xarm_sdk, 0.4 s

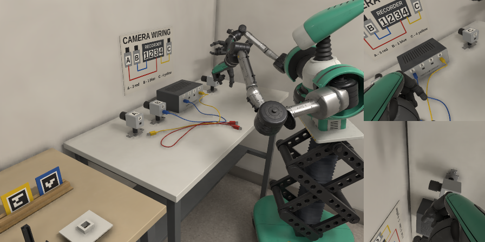R 508 -567 251, 88 47 2, 2 1 -100, 15, tips 15 26 124, 15 68 126, 6 44 74, -10 40 66, -21 38 60. L 456 -52 199, -18 -23 -96, -79 61 0, 26, tips 15 -16 125, 15 -71 126, 6 -43 74, -10 -40 66, -21 -39 60. Base. Camera 560 1230 612, 7 -90 -43, -100 -8 0
right.set_servo_cartesian([508.1, -566.7, 251.4, -88.8, -0.3, -62.0])
right.set_gripper_position(134)
right.move_thumb(15.1, 25.9, 124.3)
right.move_index(15.0, 68.4, 125.8)
right.move_middle(6.4, 43.6, 74.2)
right.move_ring(-10.2, 39.9, 65.9)
right.move_little(-21.3, 38.5, 59.5)
left.set_servo_cartesian([456.0, -51.7, 199.1, 179.9, -17.2, -127.8])
left.set_gripper_position(230)
left.move_thumb(15.2, -16.2, 124.6)
left.move_index(15.3, -70.8, 125.7)
left.move_middle(6.2, -43.5, 74.5)
left.move_ring(-9.8, -39.9, 66.0)
left.move_little(-21.0, -38.7, 59.9)
base.move(0.0, 0.0, 0.0)

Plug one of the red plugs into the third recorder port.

right.set_servo_cartesian([508.0, -566.9, 251.4, -88.8, -0.3, -62.0])
right.set_gripper_position(130)
right.move_thumb(15.2, 26.0, 124.3)
right.move_index(14.8, 68.0, 125.7)
right.move_middle(6.3, 43.8, 74.3)
right.move_ring(-10.2, 39.8, 65.8)
right.move_little(-20.6, 38.6, 58.9)
left.set_servo_cartesian([436.8, -33.6, 132.4, 180.1, -29.4, -154.3])
left.set_gripper_position(80)
left.move_thumb(16.2, -32.7, 121.6)
left.move_index(17.4, -54.7, 121.7)
left.move_middle(6.2, -43.5, 72.5)
left.move_ring(-9.8, -40.9, 64.0)
left.move_little(-21.0, -39.7, 57.8)
